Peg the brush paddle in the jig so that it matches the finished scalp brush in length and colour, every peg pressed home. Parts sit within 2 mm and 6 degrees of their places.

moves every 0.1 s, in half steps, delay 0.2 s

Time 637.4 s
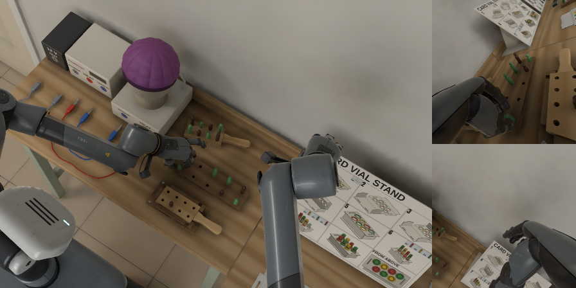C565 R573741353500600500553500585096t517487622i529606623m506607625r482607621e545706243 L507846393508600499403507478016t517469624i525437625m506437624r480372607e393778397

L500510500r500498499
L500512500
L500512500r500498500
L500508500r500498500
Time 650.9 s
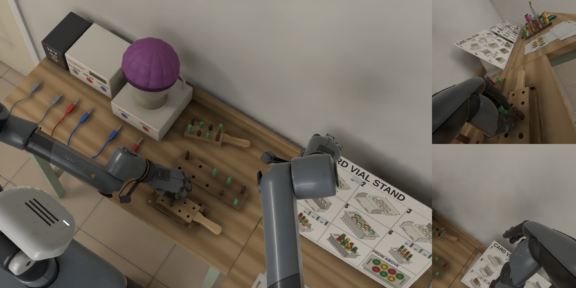C565 R573741352500600500553500585096t517487622i529606623m506607625r482607621e545706243 L505847369519598495402519504017t517471624i525437625m506437625r487456590e388784394

L502494496504490514500t501496500r500501490
L501496498502494508500t502494500r500500488
L500498500t501493500i500501500r500500491
Lm500501500r500500494
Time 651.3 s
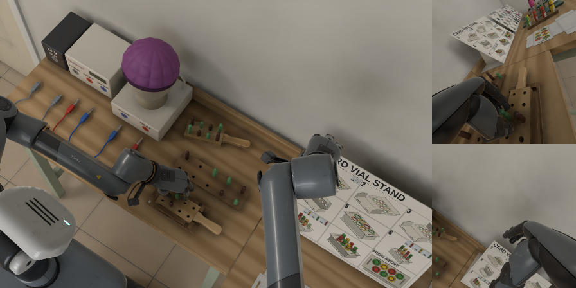C565 R573741353500600500553500585096t517487622i529606623m506607625r482607621e545706243 L506846369509600498400508496021t515475624i525437625m506437625r487460579e393783395

Lr500500496
Lt500497500i500505500m500504500r500500497
Lt500494500i499507500m500506500
Li499507499m500506499
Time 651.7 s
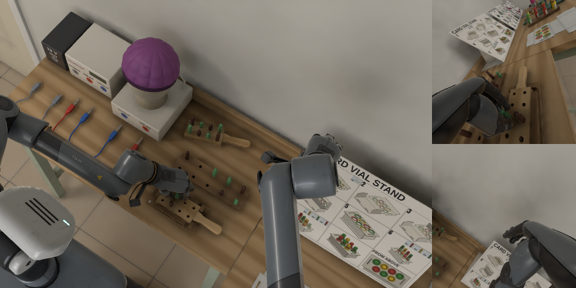C565 R573741353500600500553500585096t517487622i529606623m506607625r482607621e545706243 L506846369507600498400507496014t516468624i525438625m506438625r487460568e393783395

Lt500494499i499507499m500507499
Lt501493498i500505498m500503498
Lt502483494i499509497m500507496r500500497
Lt504474489i499513495m500511494
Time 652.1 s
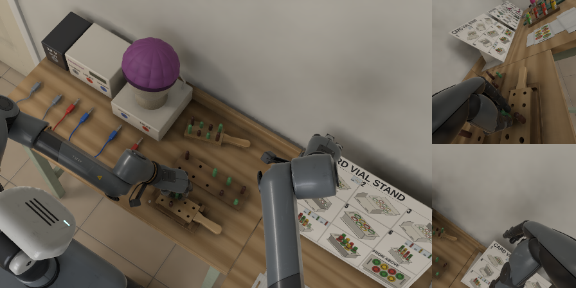C565 R573741352500600500553500585096t517487622i529606623m506607625r482607621e545706243 L506846369507600498400507496006t516465624i524444625m506443625r487460567e394782395

Lt504473488i499514494m500512494r500500497
Li499515494m500513494r500500497
Lr500500497
Lt504475489r500500497
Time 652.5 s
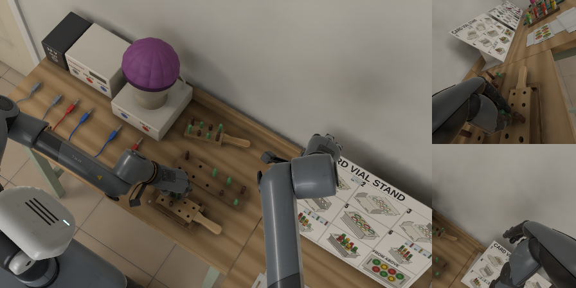C565 R573741353500600500553500585096t517487622i529606623m506607625r482607621e545706243 L506846369507600498400507496002t516463623i524444625m506444625r487460564e393783395

Lr500500497
hold
Lr500499498
hold
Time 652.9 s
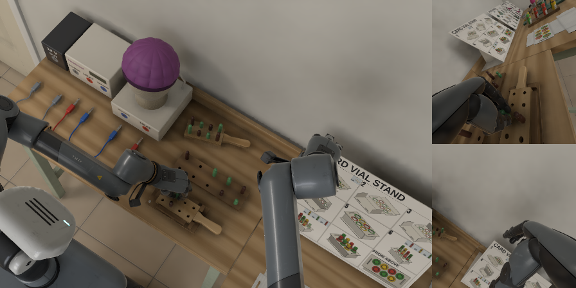C565 R573741353500600500553500585096t517487622i529606623m506607625r482607621e545706243 L506846369507600498400507496002t516463623i524445625m506444625r487460560e393783395

hold
L500502500r500499499
L500504500
L500506500
L500510500r500499499e504498502
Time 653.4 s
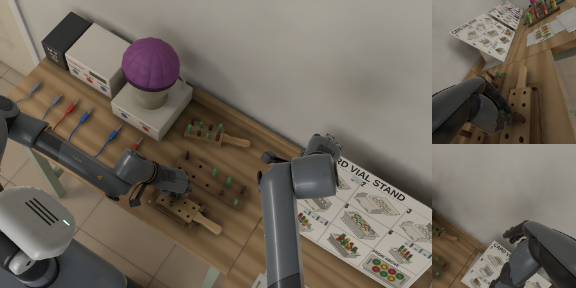C565 R573741353500600500553500585096t517487622i529606623m506607625r482607621e545706243 L506846369507600498400507496002t516463623i524445625m506444625r487458558e393783395

L500512500
L499514502
L499518502
L497520501
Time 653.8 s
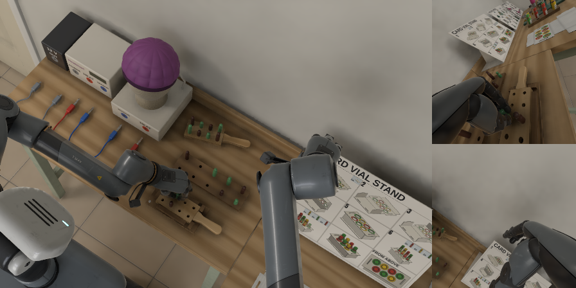C565 R573741352500600500553500585096t517487622i529606623m506607625r482607621e545706243 L506847369508600499400508496002t516462623i524445625m506444625r486457557e394782395

L497522501
L499520502
L499522502
L499524502
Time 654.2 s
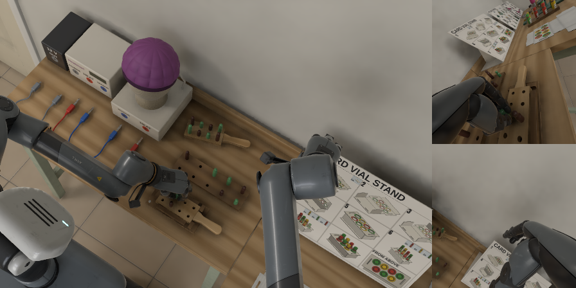C565 R573741352500600500553500585096t517487622i529606623m506607625r482607621e545706243 L506848369508600499400508496002t516463623i524445625m506444624r486457557e394783395

L501500503
hold
hold
L500502500
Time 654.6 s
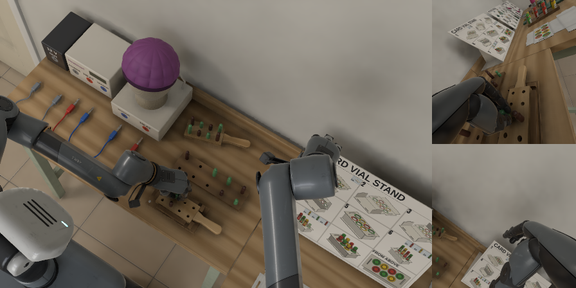C565 R573741352500600500553500585096t517487622i529606623m506607625r482607621e545706243 L506847369508600498400507496002t516463623i524445625m506444625r486457557e394783395

hold
hold
Lt502487495i499507497m500506497
Lt500499500i500500501m500501500
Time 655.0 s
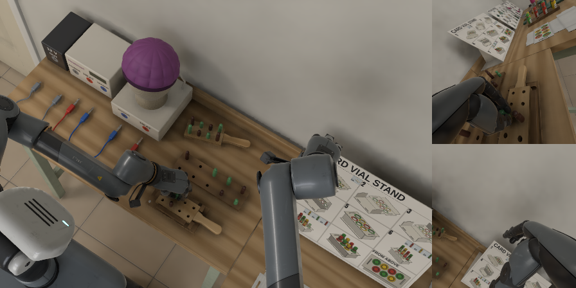C565 R573741352500600500553500585096t517487622i529606623m506607625r482607621e545706243 L506847369507600498400507496002t516463623i524445625m506444625r486457557e394783395

Lt500501500i500499500m500499500
Lt500501500i500498500m500498500
Lt500501500i500496500m500498500
Lt500502500i500497500m500497500
Lt500505500i501493499m500495500r500501504
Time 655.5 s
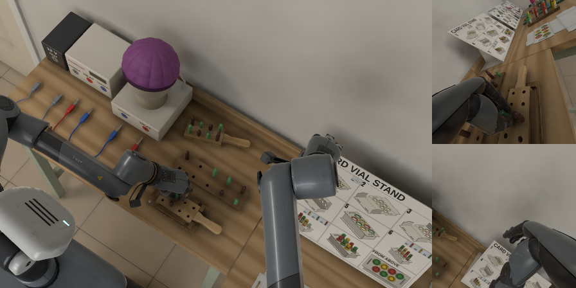C565 R573741352500600500553500585096t517487622i529606623m506607625r482607621e545706243 L506847369507600498400507496006t516466624i524444625m506443625r486457557e394783395

Li500495499r500501505
Lt501502500i500497500m500498500r500501505
Lt501499500r500501505
L500494500i500501500r500501505
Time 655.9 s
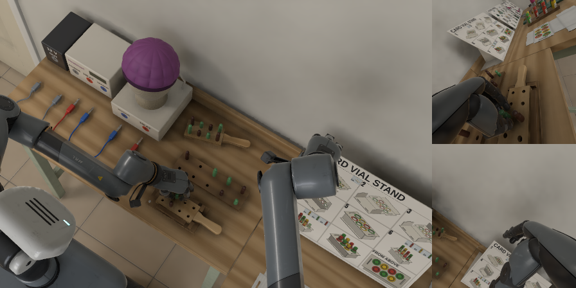C565 R573741353500600500553500585096t517487622i529606623m506607625r482607621e545706243 L506848369507600498400507496016t516470624i525438625m506438625r487458560e394783395

L500482500t500499500
L500470500
L500462500
L510460503499498502500
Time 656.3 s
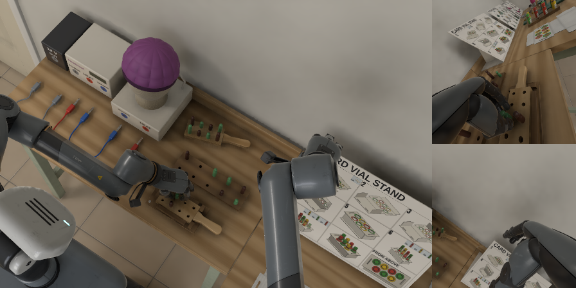C565 R573741353500600500553500585096t517487622i529606623m506607625r482607621e545706243 L506846369507600498400507496015t517469624i525438625m506438625r487459566e394782396

L529462509500494500500
L550472516500492500500
L570486522500488500500
L582496524500486500500e575504495
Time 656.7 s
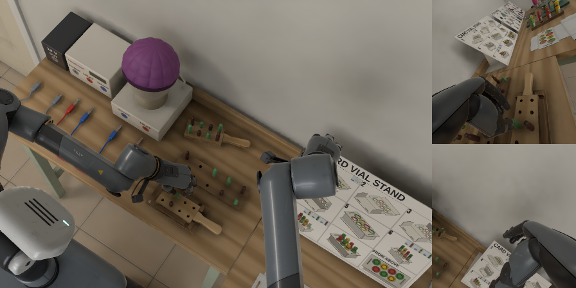C565 R573741352500600500553500585096t517487622i529606623m506607625r482607621e545706243 L509838370507600498400507494015t517469624i525438625m506438625r487459566e396778397

L585500524500486500500
L579500522500486500500
L571500520501486498500
L560500519501488498500
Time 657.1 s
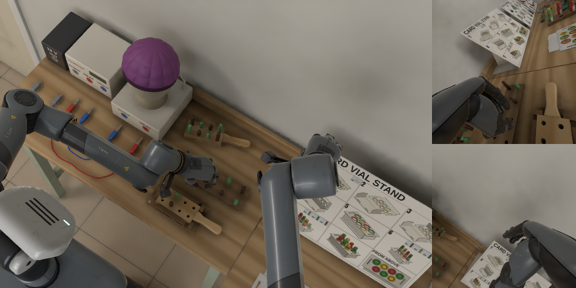C565 R573741353500600500553500585096t517487622i529606623m506607625r482607621e545706243 L525836376507600499401506484015t517469624i525438625m506438625r487459566e411779397

L549500515501492498500
L541500513500494500500
L534502509500494500500
L524504506
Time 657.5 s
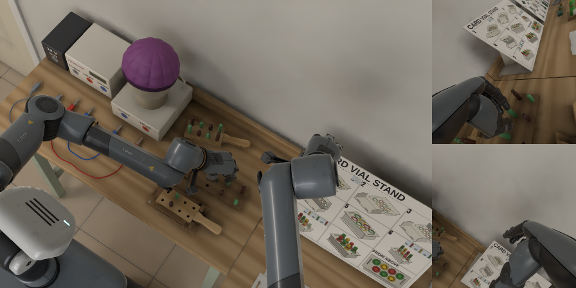C565 R573741352500600500553500585096t517487622i529606623m506607625r482607621e545706243 L539836380507600499403507476015t517469624i525438625m506438625r487459566e423780394

L514510503501498498500
L505510503501498498500
hold
L500502500
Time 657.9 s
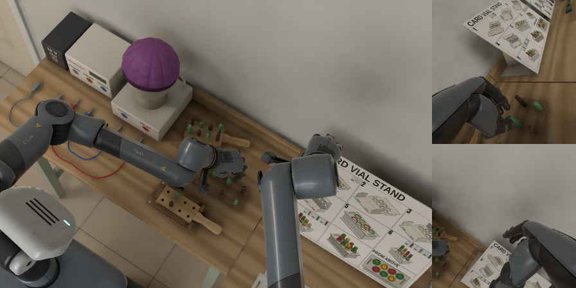C565 R573741352500600500553500585096t517487622i529606623m506607625r482607621e545706243 L544837382507600499404506473015t517469624i525438625m506438625r487459566e429780392

hold
hold
L500502500
L500504500
L500508500
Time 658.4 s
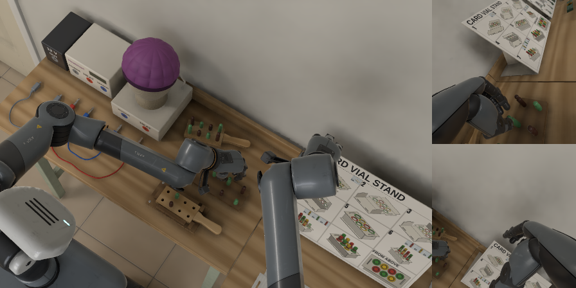C565 R573741353500600500553500585096t517487622i529606623m506607625r482607621e545706243 L544838381507600499404507473015t517469624i525438625m506438625r487459566e429781391

L500510500
L500510500
L501508498
L501508498
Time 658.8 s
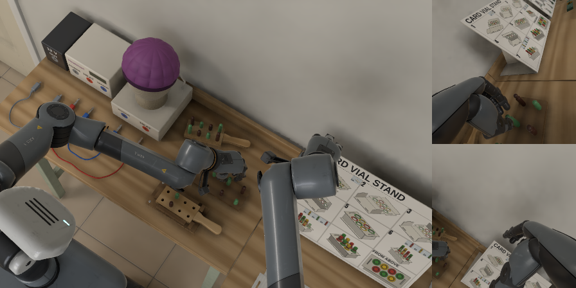C565 R573741353500600500553500585096t517487622i529606623m506607625r482607621e545706243 L545840382507600500404507473015t517469624i525438625m506438625r487459566e429782391

L500510500
L500510500
L500510500
L500510500
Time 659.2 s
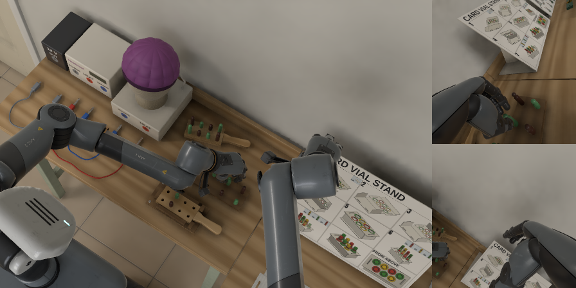C565 R573741353500600500553500585096t517487622i529606623m506607625r482607621e545706243 L545842381507600499404507473015t517469624i525438625m506438625r487459566e429783390

L500508500e502498501
L500508500
L499508502
L498508499502500501500
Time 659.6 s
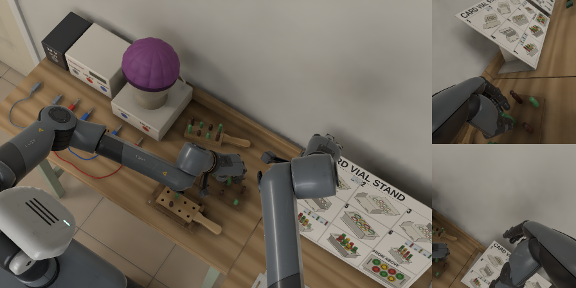C565 R573741353500600500553500585096t517487622i529606623m506607625r482607621e545706243 L545844381507600499404507473015t517469624i525438625m506438625r487459566e430783390

hold
hold
L499500502
hold
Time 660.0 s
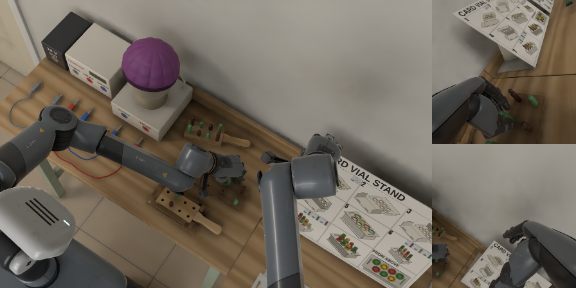C565 R573741352500600500553500585096t517487622i529606623m506607625r482607621e545706243 L545845381507600500404507473015t517469624i525438625m506438625r487459566e430784389

hold
L500500500t500497500i500503500m500503500
Lt500494500i499506500m500505500
Lm500506500
Lt500495500i499506500m500506500
Lt500498499i500502499m500501499
Lt501488496i500506498m500504497r500500499
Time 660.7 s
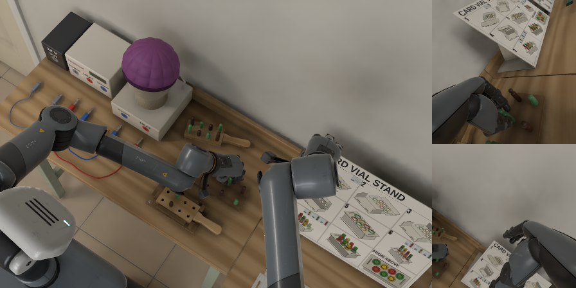C565 R573741353500600500553500585096t517487622i529606623m506607625r482607621e545706243 L545845382507600500404507473007t517465624i524442625m506442625r487459566e430784389

Lt502478491i499509496m500508495r500500497
Lt503473489i499513495m500512494
Lt503475489r500500497
L500498500t503476490r500500497
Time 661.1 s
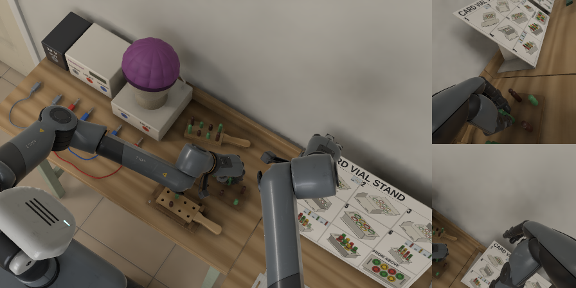C565 R573741353500600500553500585096t517487622i529606623m506607625r482607621e545706243 L545845382507600500404507473003t517463623i524444625m506443624r487459565e430784389

L500488500t503477490i499513494
L500476500r500500497
L498468499
L496460498m500512494r500499497
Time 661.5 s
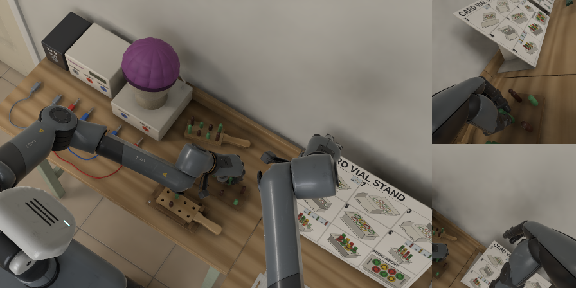C565 R573741353500600500553500585096t517487622i529606623m506607625r482607621e545706243 L545844381507600500404507473002t517462623i524444625m506443624r487459561e430783390

L490452497
L476450494
L450464487i499513495r500499499e458486523
L428482481
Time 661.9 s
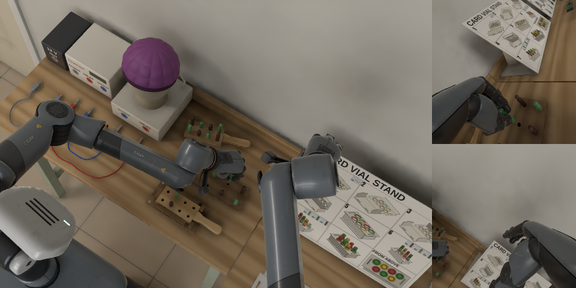C565 R573741353500600500553500585096t517487622i529606623m506607625r482607621e545706243 L544836381507600500404507473002t517462623i524444624m506443624r487459558e428780392

L418494478
L417498477
L417500477
L418502476e427498508
